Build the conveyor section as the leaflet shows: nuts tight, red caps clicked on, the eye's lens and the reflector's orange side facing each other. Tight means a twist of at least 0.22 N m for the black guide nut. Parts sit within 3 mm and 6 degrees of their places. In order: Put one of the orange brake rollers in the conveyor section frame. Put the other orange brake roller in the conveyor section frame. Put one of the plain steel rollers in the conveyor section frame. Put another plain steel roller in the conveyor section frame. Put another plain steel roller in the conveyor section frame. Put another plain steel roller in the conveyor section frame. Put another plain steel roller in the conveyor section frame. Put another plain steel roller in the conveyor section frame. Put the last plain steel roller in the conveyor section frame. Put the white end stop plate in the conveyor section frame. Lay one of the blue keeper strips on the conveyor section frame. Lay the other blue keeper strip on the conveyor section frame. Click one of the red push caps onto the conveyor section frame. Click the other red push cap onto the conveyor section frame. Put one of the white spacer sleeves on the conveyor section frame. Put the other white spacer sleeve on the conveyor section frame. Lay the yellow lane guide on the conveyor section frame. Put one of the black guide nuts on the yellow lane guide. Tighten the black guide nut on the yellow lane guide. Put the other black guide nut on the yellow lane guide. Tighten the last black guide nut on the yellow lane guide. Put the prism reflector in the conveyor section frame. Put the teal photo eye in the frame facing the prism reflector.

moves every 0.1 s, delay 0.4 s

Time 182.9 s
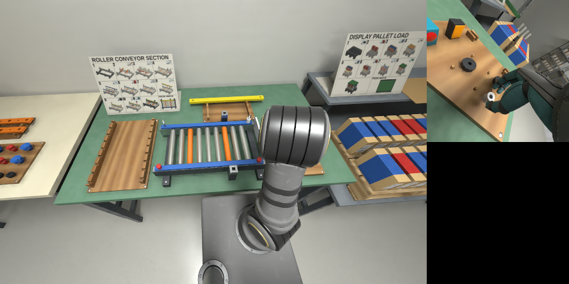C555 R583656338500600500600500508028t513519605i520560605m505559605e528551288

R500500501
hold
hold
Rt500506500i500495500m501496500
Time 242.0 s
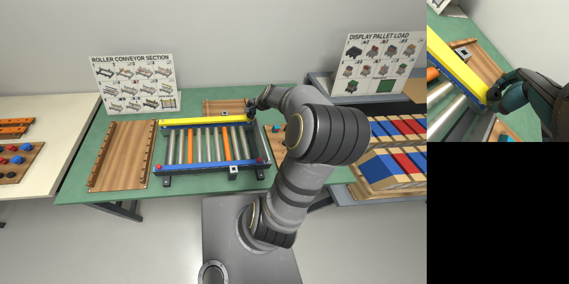C555 R542635382500600499496501600027t512520604i520560605m506559605e540550288

R500500501499560497500
R500500501499566497500t504515496m499489496
R500500501499568497500e462527537
R500500501499569498500
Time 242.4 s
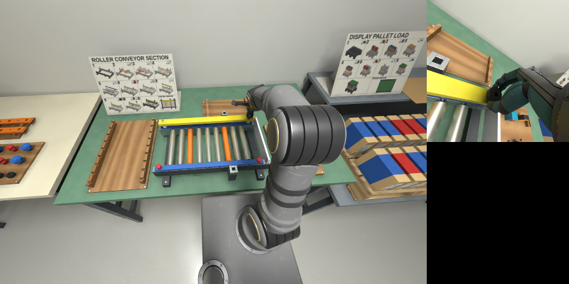C555 R541635382497600500544502590027t512521604i520560605m506560605e532550288

R500500501499569498500t501517496m500491498
R499500501499569499500
R499500501499567499500
R499501501498559499500
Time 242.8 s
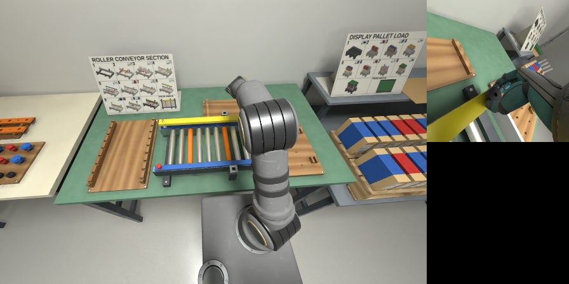C555 R542634382498600500589502545027t513520604i520560605m505558605e522555296

R499501500498548499500
R500501500498530500500
hold
hold
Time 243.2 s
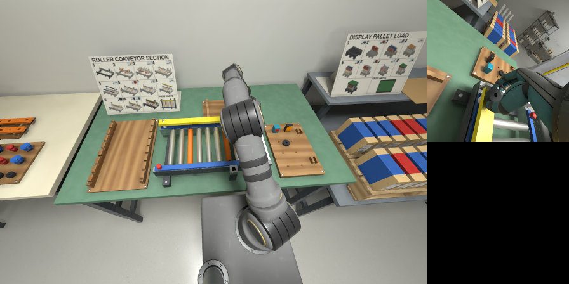C555 R542634382499600502592501460027t512519604i520559605m505558605e515569311

hold
Rt503517496i499494499
Rt501508499i500497500m500496499
R500500500t500499500i500501500m500500501
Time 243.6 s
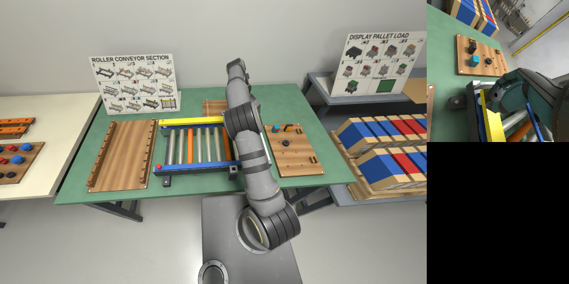C555 R542635382500600501572501431027t512519604i520559605m505558605e518579320

Rm500501500
Rt500499500i500502500m500502500
Rt500498500i500502500m500502499
Rt500497500i500503500m500503500
hold
Ri500501500m500503500
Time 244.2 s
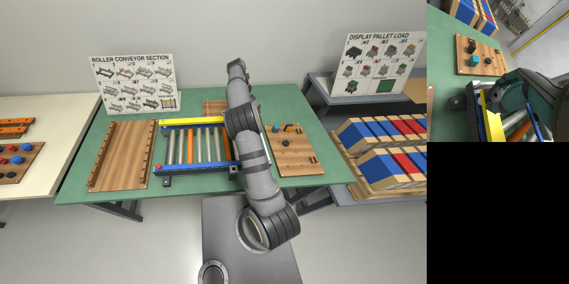C555 R542634382500600500572501431029t512518605i520560605m505559606e518579321

hold
Rt501500500m500501500
R500500500500491500500
R500500500501476500500
R500499500501459500500
R500499499501445500500
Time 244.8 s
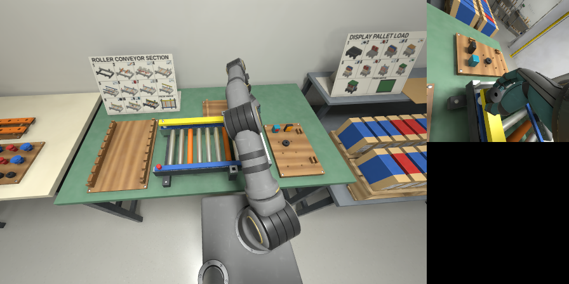C555 R542635382500600500573500431036t512515605i520563605m505564606e518579321

R500499499500436500500
R500500499500432500500
R500500499500431500500
R500500499500431500500
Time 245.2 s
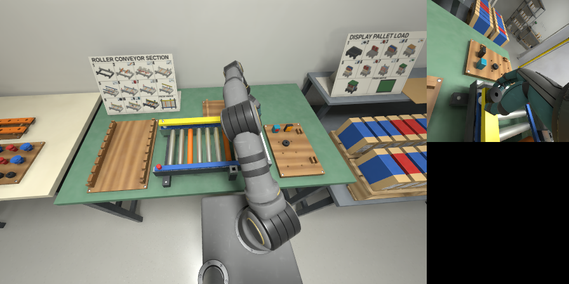C555 R542635382500600501589501455036t513515605i520563605m505564606e515574316

R499499499501431500500
R499499499501431500500
R500499500501436500500
R501499500501444500500
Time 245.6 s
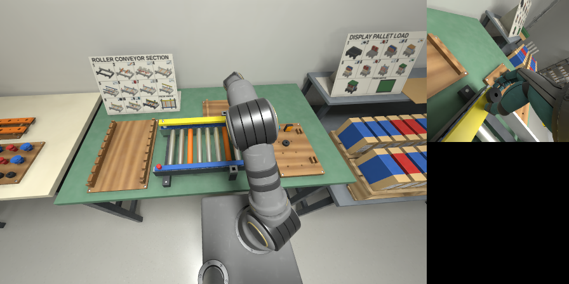C555 R542635382499600500598501519036t513515605i520563605m505564606e517560301

R502499501501451501500
R502498501501456501500
R503498501501458501500
R502498501501457500500
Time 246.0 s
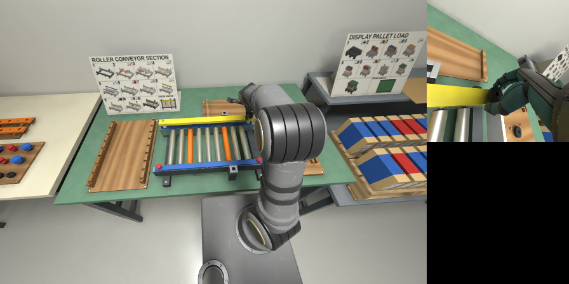C555 R541635382500600499556501583036t513515605i520563605m505564606e527551290

R501498502501453501500
R500498502501446502500
R500498503501439502500
R500498502501434502500
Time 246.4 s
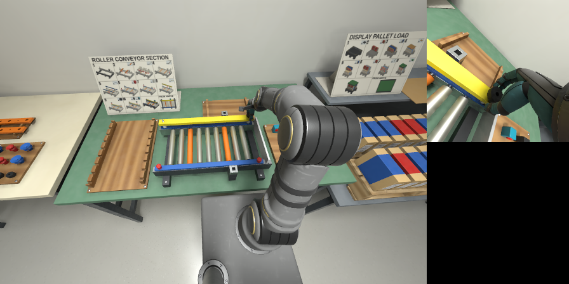C555 R542635382501600499499501600036t513515605i520563605m505564606e536550288

R500498502500432502500
R501499501500431502500
R502499501499431502500
R501500500499431501500
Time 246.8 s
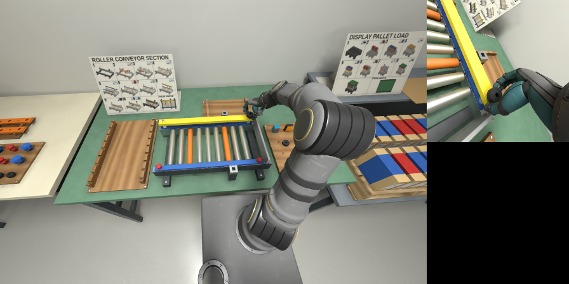C555 R542635382502600499449502586036t513515605i520563605m505564606e546553292

R501500500499433501500
R501501500499440501500
R502500500499451500500
R501500499499468500500
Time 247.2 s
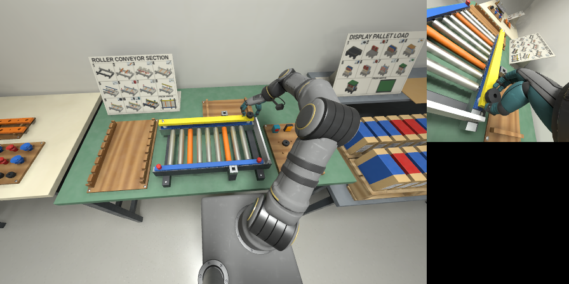C555 R541634382501600501401501515036t513515605i520563605m505564606e555563305

R501500499
hold
hold
hold
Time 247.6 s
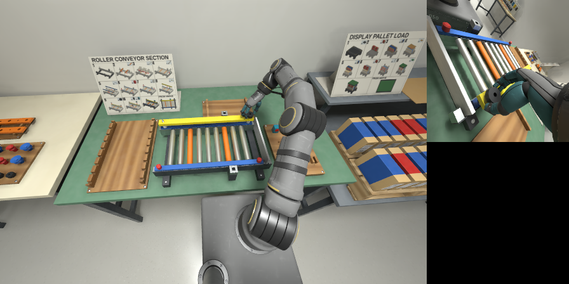C555 R542635382500600501410500456036t513515605i520563605m505564606e555579319

Rt500503500i500498500m500496499
Rt500505500i500495500m500494499
Rt500505500
Rt500505500i500495500m500495500
Rt500503500i500499500m500499500
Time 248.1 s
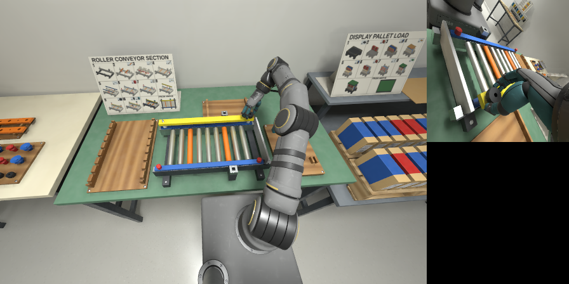C555 R542635382500600500417500444036t513515605i520563605m505564606e554583322

Rt501509498i499497499m500497499
R500500500500502500500t501515496i499494498m500494497
R500500500500515500500t501517495i499493498m500492497
R500499500500530500500t501514497
R500499500500548500500i499493499
R499499500500559500500t501514497
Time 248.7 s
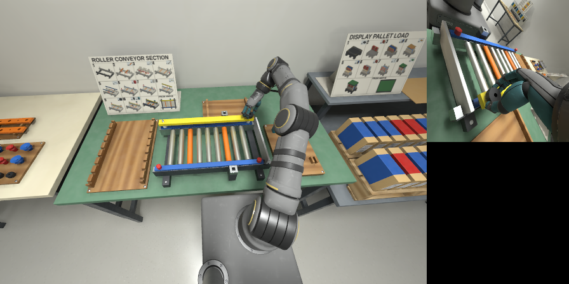C555 R542635382500600500417500444028t513519605i520559605m505560605e554583322

R500499500500566500500
R500499500500568500500
R500500500500568500500t501518495i499493498
R500500499500568500500
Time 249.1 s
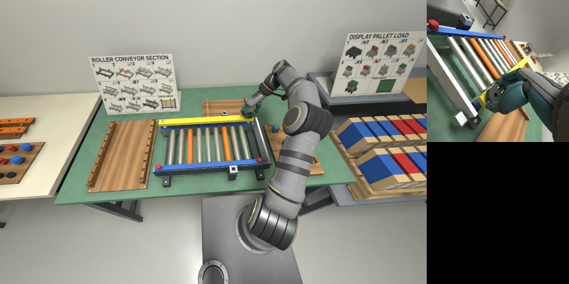C555 R542635382500600500403500476027t513519605i520559605m506559605e556576317

R500500499500569500500t502518495
R500500499500567500500
R500500499500561500500
R500500500500554499500
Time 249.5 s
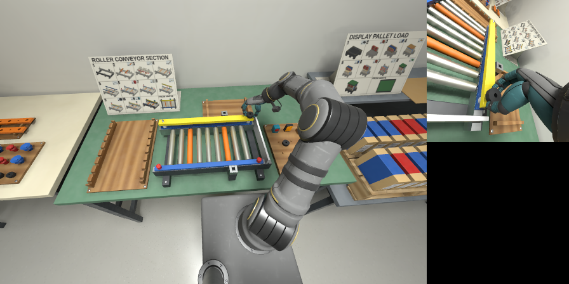C555 R541635382500600499414501551027t512519605i520558605m506559605e555561302

R500500500500547499500t504515496m499490497
R499500500501543499500
R499500500500541500500
R499501500500542500500
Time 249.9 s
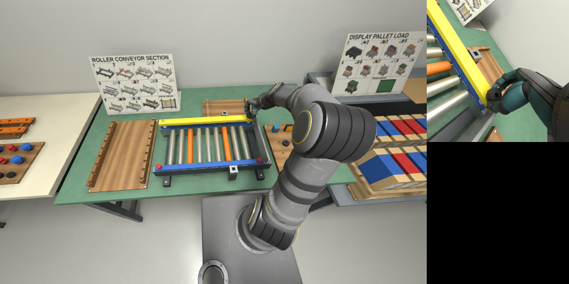C555 R542635382500600499472501596027t511520604i520559605m506560605e544552290

R499501500499546499500
R500500501499554498500
R500500501499562497500
R500500501500567497500
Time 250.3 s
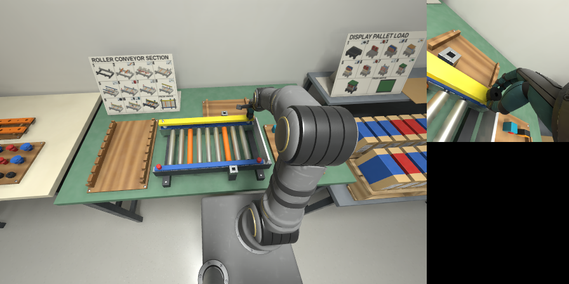C555 R542635382498600499522501597026t512521604i521559605m505560605e535550287

R500500501499569497500
R500500501499569498500
R500500501499568498500
R500500501499568499500t502516496i498491498m500492498
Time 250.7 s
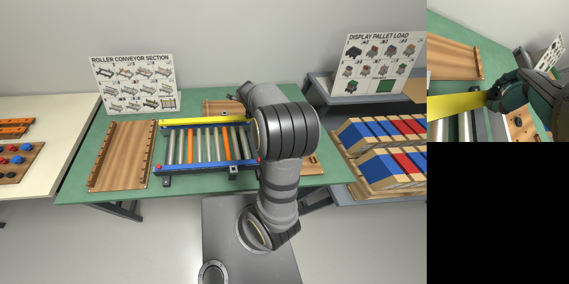C555 R542635382497600500575502566026t513521604i521560605m505560605e526552291

R500500500498565499500
R500500500498558500500
R500501500498545500500
R500500500499527500500
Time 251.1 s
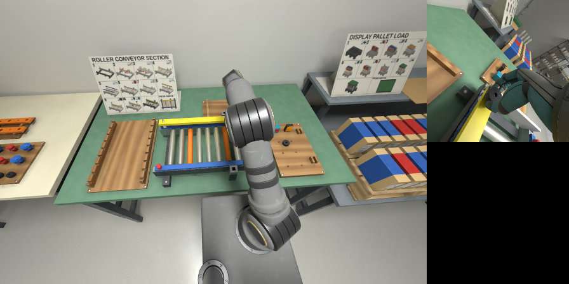C555 R542635382499600501600501493027t513520604i520559605m505559605e516562304

hold
hold
hold
R500500500499500500500t502514497i499493499m501493498
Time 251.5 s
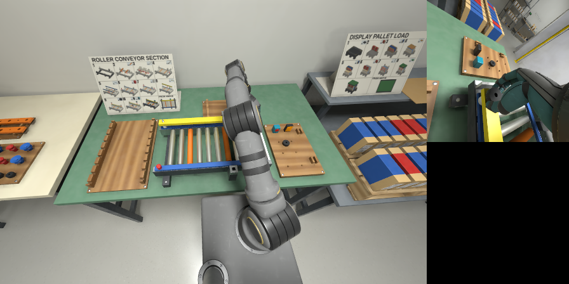C555 R542635382500600501579501439027t513520604i520559605m504559605e517576318

Rt501506499i500497499m500497499
Rt500499500i500501500m500501500
Rt500499500
Rt500498500i499502500m500502500
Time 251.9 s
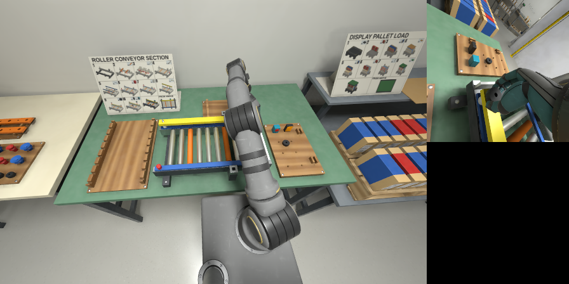C555 R542635382500600501572501431027t513520604i520559605m504559605e518579320

Rt500498500i500502500m500502500
Rt500498500i500502500m500503500
Rt500498500i500502500m500502500
R501500500500499500500i500501500
R501500500500488500500
R500500500500473500500m501500500
R500499500500455500500
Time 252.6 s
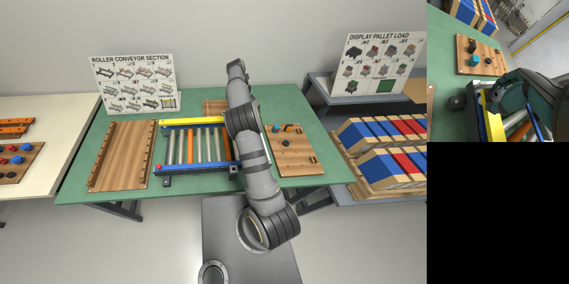C555 R542635382500600500572500431033t513517604i520562605m505562605e518579321

R500499499501443500500
R500499499501435500500
R500499499500432500500
R500499499500431500500
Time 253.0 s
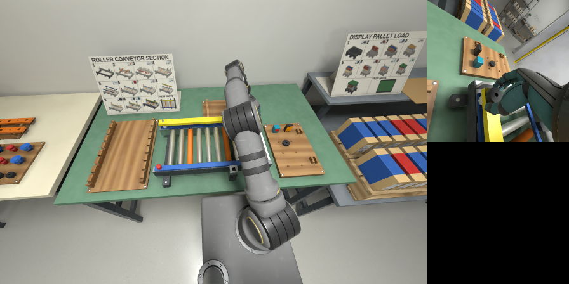C555 R542635382500600500583500444035t513515604i520563605m505563605e517577319

R500500499500431500500i500501500
R499500499501431500500
R499500499501432501500
R500499499501437501500
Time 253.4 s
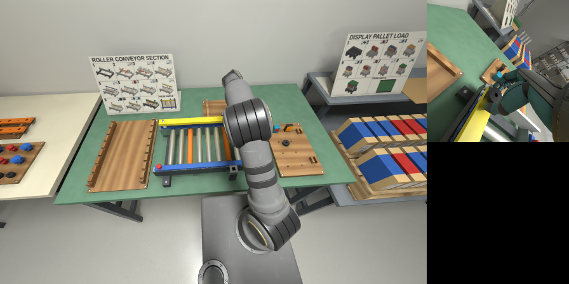C555 R542635383500600500599500513035t513515604i520563605m506563605e516562305

R501498500501445501500
R502498501501452500500
R502498501501457500500
R502499501501458500500
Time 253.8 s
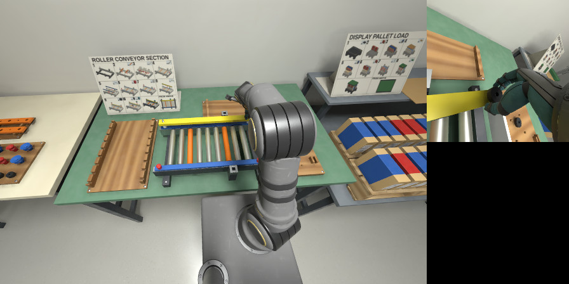C555 R541635382499600499560501580036t513515604i520564605m506564605e525552292

R502499501501457501500
R501498502501452501500
R500498502501445502500
R499498502501437502500
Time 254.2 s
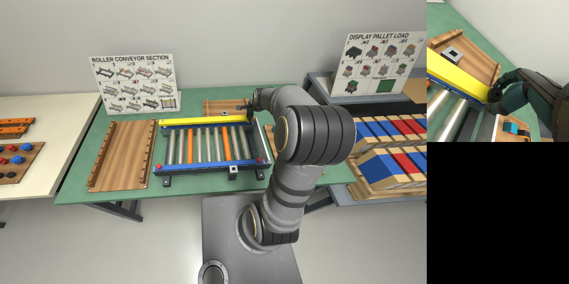C555 R541635382500600499509501600036t513515604i520564605m506564605e535550288

R500498502501433502500
R501499502500431502500
R501499501500431502500
R502500500499431501500
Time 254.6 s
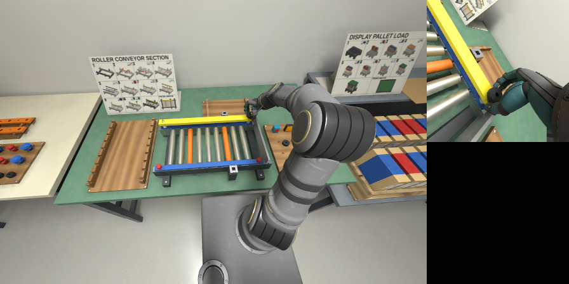C555 R542635382501600499455501589036t513515604i520564605m506564605e544552291

R501500500499431501500
R502501500499434500500
R501501500499442500500
R501501499499454500500
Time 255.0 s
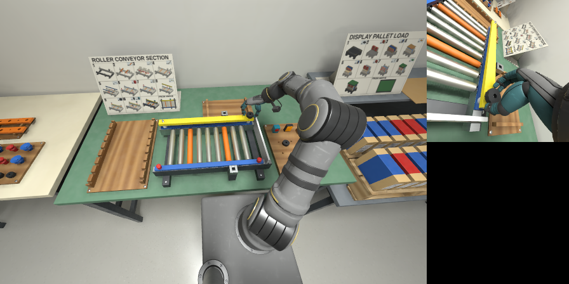C555 R541635383501600500408501540036t513515604i520564605m506564605e555561302

R501500499499471500500
hold
R501500499
hold
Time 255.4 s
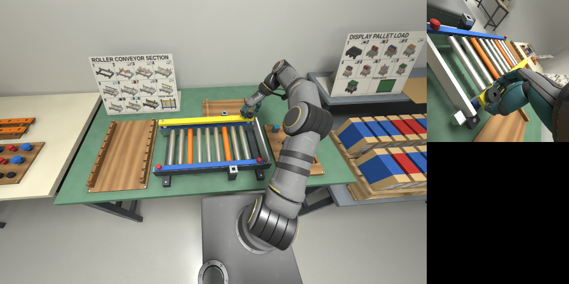C555 R542635383500600501406500466036t513515604i520564605m506564605e557576317

hold
R500500500t500501500i500499500m500499500
Rt500505500i500495500m500495500
hold
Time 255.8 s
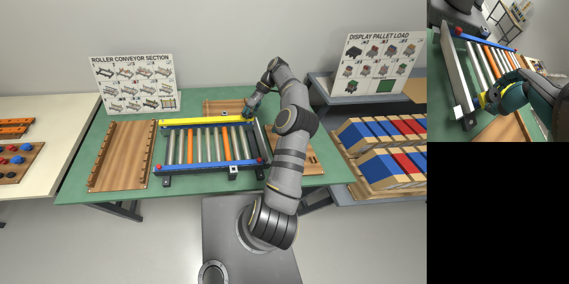C555 R542635382500600500418500443036t513515604i520564605m506564605e554583322

Rt500505500i500496500m500495500
Rt500499500i500501500
Rt500508498i499497499m500496498
Rt502520495i499491498m499491497
Rt503530489i498486496m499487494
Rm499487495
Ri499485496m500486494
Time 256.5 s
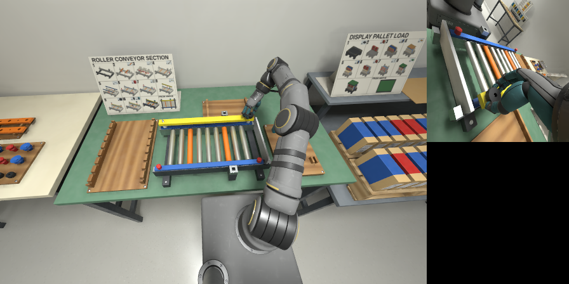C555 R542635382500600500417500444028t513519604i520560605m505559605e554583322

Rt503528490m500486495
hold
Ri498486496
R500499500500511500500
R500499500500526500500
R500499499500543500500
R500499499500556500500
R500499499500564500500
R499499499500568500500
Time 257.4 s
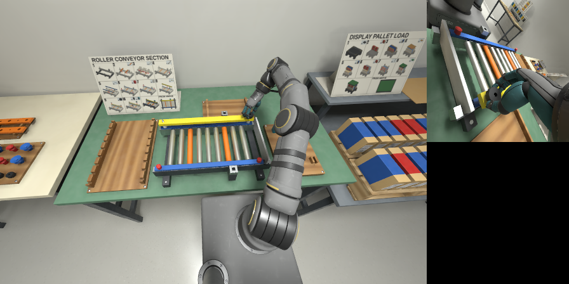C555 R542635382500600500416500445026t512520604i521559605m505558605e555583322

R499500499500569500500
R499500499500570500500
R500500499500569500500t506529489
R500500499500569500500
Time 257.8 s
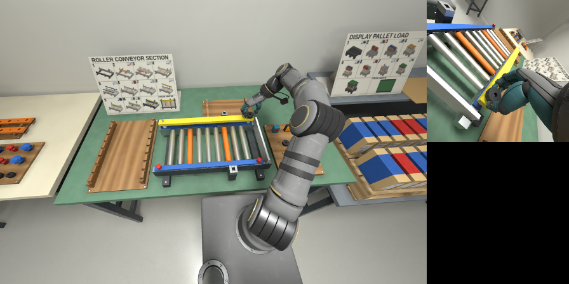C555 R542635382500600500400500498026t512520604i521558605m505558605e558569311

R500500499500563500500
R499500499500556500500
R499500499500549500500
R498500499500544500500
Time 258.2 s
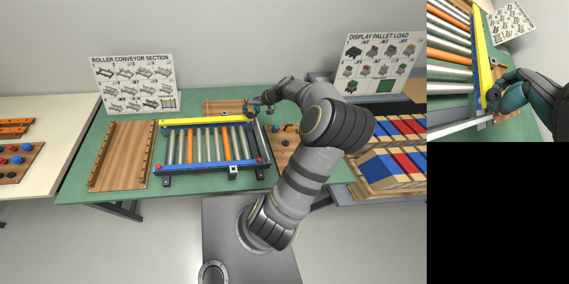C555 R542635382500600500429501571026t511520604i521558605m505558605e551556296

R498501500500542500500
R498501500500542500500
R498501500500545499500
R499501500500553498500
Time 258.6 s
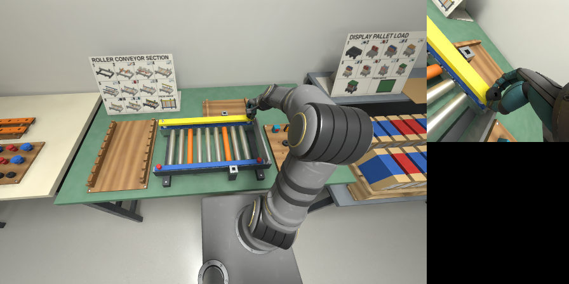C555 R542635382500600499483501599026t512521604i521559605m505558605e540551288

R499500501499561498500
R499500501499566498500
R499500501499567498500
R499500501499560498500
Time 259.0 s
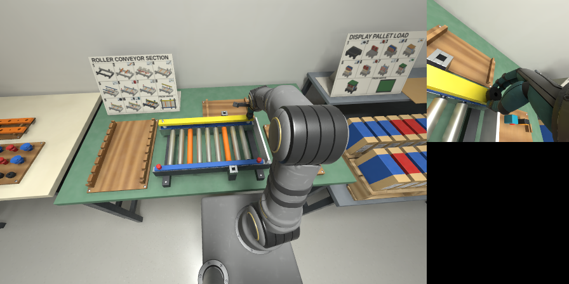C555 R542635382498600500538501593026t512521604i521559605m505559605e531550288

R499501501499552498500
R500501501499543499500
R500501501499539499500
R500500500499536500500t507528489i497485496
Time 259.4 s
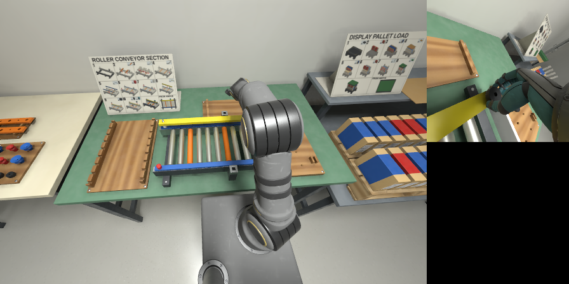C555 R542635382498600500589502545026t512521604i521559605m505559605e521555296

R500500500499535500500
R500500500499535500500
R500501500499534500500
R500500500499533500500t510528489m499485494
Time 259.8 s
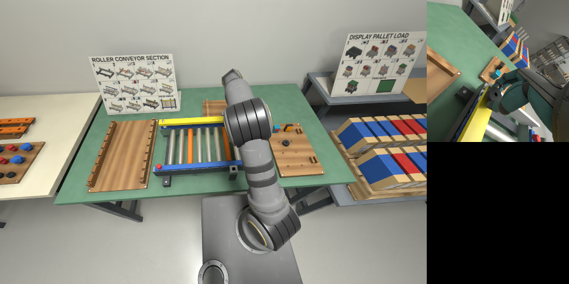C555 R542635382499600501600501492025t511521604i521559605m506559605e516564307

R500500500499531500500
R500500500499522500500
hold
Rt513529489
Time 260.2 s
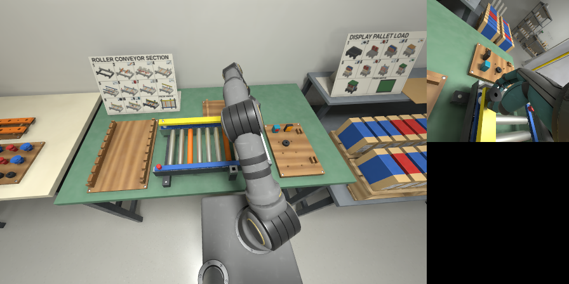C555 R542635382500600501591501459025t510521604i520558605m506559605e516572315

hold
hold
Rt508515496i498493498m499492497
Rt499500500i500499500m500499500
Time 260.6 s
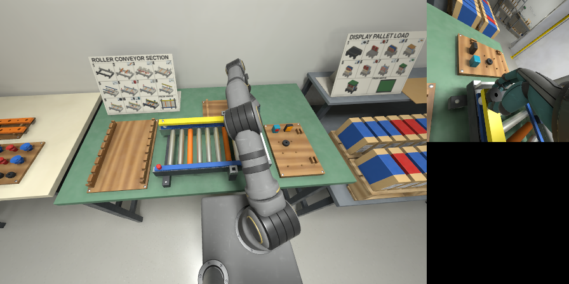C555 R542635382500600500573500432025t508521604i521558605m506559605e518579320

Rt500499500i500501500m500501500
Rt500499500i500502500m500501500
Rt501498500i500502500m500502500
Rt501497500i500502500m500502500
Rt503492500i499507500m500507500
Rt504494500i499507500
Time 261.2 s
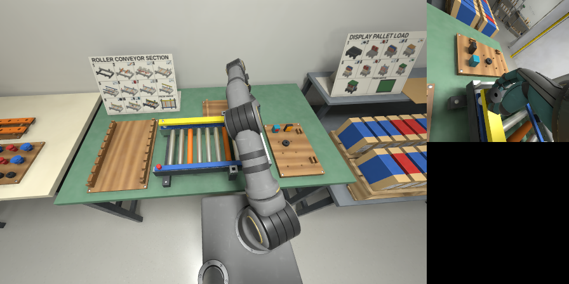C555 R542635382500600500573500432028t507519604i521559605m506561606e518579321

Ri499504500m499503499
Rt503499500
Rt502500501i500499500m499498500
hold
R501495500
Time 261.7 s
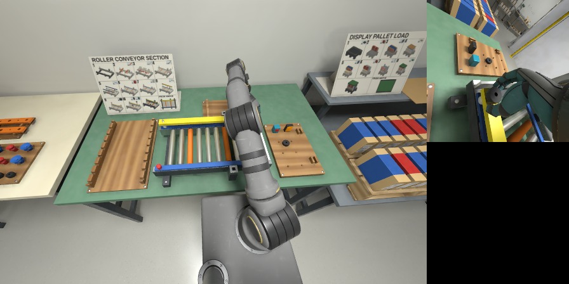C555 R541635382500600500573500431041t509513604i520566605m506567606e518579321

R501487500
R504478498501499500500
R509473495500496500500
R522478489500489500500
R539489481500480500500
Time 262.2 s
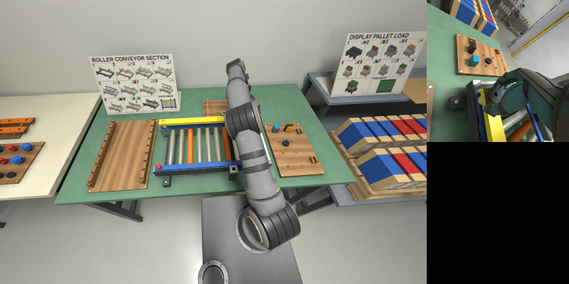C555 R542634382500600500573500431042t512512605i520566605m505566605e518579321

R553505473500473500500
R561518468500468500500
R564529467500466500500
R564536467500466500500
